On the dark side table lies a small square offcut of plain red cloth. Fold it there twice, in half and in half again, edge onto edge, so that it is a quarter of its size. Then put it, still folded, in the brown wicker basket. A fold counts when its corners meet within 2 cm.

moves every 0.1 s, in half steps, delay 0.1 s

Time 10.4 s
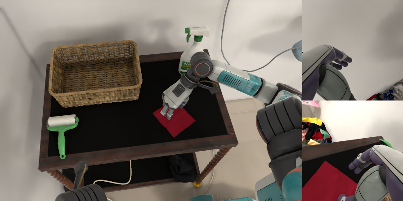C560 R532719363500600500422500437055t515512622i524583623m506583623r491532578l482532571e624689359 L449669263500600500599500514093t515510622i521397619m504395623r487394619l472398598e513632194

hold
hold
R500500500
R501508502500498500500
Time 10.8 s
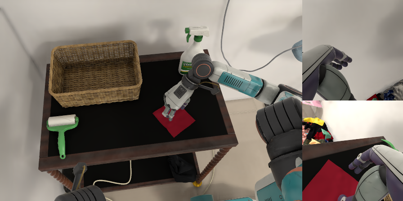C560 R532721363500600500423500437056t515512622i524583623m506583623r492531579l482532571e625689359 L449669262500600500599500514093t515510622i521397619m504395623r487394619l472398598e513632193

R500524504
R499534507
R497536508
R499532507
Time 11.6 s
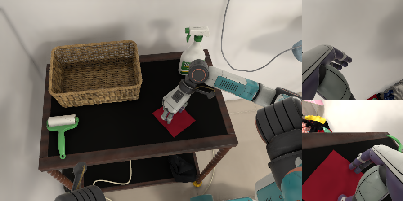C560 R532732365500600500424500435056t515512622i524583623m506583623r492531579l482532571e624691357 L449669263500600500599500514093t515510622i521397619m504395623r487394619l472398598e513632193

R500506500
hold
hold
Rt500502500i500497500m500498500
Rt500505500i500494500m500495500
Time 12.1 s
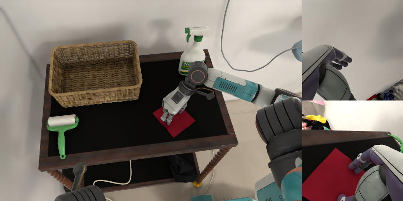C560 R532734365500600500424500435056t515512622i524583623m506583623r492531579l482532571e624692356 L449669263500600500599500514093t515510622i521397619m504395623r487394619l472398598e513632193

Ri500494500
Ri500494500m500495500
Ri500495500m500495500
Rt500502500i500496500m500495500
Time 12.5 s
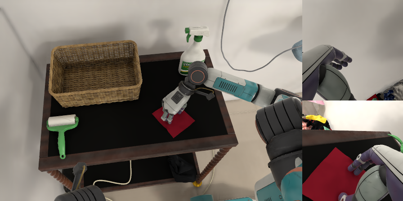C560 R532734365500600500424500435046t515516622i524576623m506578623r492531579l482532571e624692356 L449669263500600500599500514093t515510622i521397619m504395623r487394619l472398598e513632193

Rt499503500i500496500m500495500
Rt499504500i500496500m500495500
Rt500505500i500496500m500495500
R500500500t500505500i500496500m500495500
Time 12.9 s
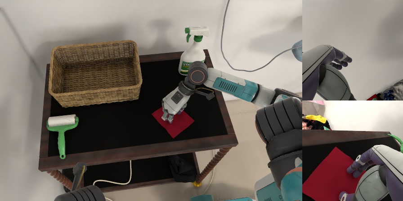C560 R532734365500600500424500435038t515518622i524571623m506571623r492531579l482532571e623692356 L449669262500600500599500514093t515510622i521397619m504395623r487394619l472398598e513632193

Rt500506500i500496500m500495500
Rt500506500i500496500m500495500
Rt500506500i500496500m500495500
Rt500506500i500496500m500495500
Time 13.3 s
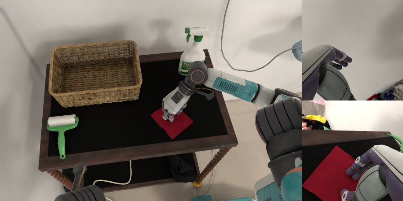C560 R532734365500600500424500435028t515523622i524566623m506566623r492531579l482532571e624692356 L449669263500600500599500514093t515510622i521397619m504395623r487394619l472398598e513632193

Rt500506499i500495499m500495500
Rt500506499i500495499m500495500
Rt500506500m500495500
Ri500499500m500495500
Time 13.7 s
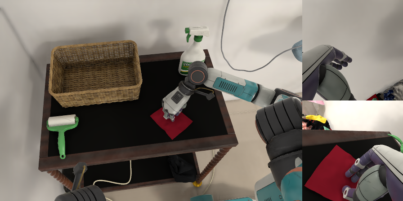C560 R532734365500600500424500435014t515530622i524560622m506559623r492531579l482532571e624692356 L449669263500600500599500514093t515510622i521397619m504395623r487394619l472398598e513632193

Rt500504500m500495500
R502500499t500505500i500499500m500495500
Rt500505500i500496499m500495500
Rt500505500i500495499m500495500
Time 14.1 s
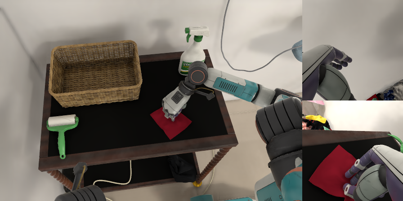C560 R532734365500600500424500435005t515535622i524558622m506552623r492531579l482532571e624692356 L449669263500600500599500514093t515510622i521397619m504395623r487394619l472398598e513632193

Rt500506500i500496499
Rt500506500i500496499
Rt500507499i500496499
R500502500t500503499i500495499
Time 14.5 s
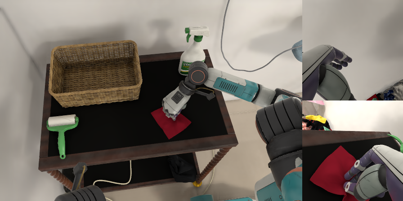C560 R532733365500600500424500435000t515538623i524554621m506550624r492531579l482532571e624692356 L449669262500600500599500514093t515510622i521397619m504395623r487394619l472398598e513632193

Rt501508497i499498500m500495498r500500499l501500499
Rt501513495i499497499m499492496r500499496l501499497
Rt501516494i498497499m499491496l502499496
Ri499497499r500499496l502499496
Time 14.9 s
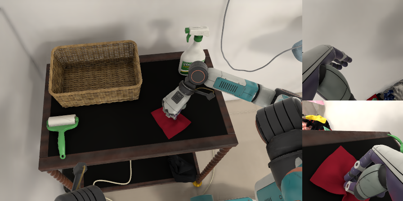C560 R532733365500600500424500435000t515540623i523550620m506550624r492531577l482532570e624692356 L449669262500600500599500514093t515510622i521397619m504395623r487394619l472398598e513632193

Rr500499496l502500496
Rr500499496l501499496
Rr500499496l501499496
Rr500499496l501499496
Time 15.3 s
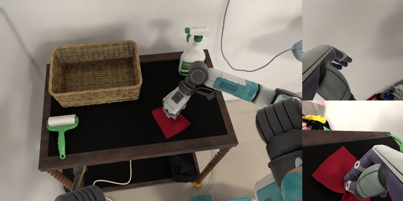C560 R532733365500600500424500435000t515541623i523549619m506550624r492530573l483531564e624692356 L449669262500600500599500514093t515510622i521397619m504395623r487394619l472398598e513632193

Rr500499496l501500497
Rr500499496l500500498
Rr500499496l500500498
Rr500500496l500501498
hold
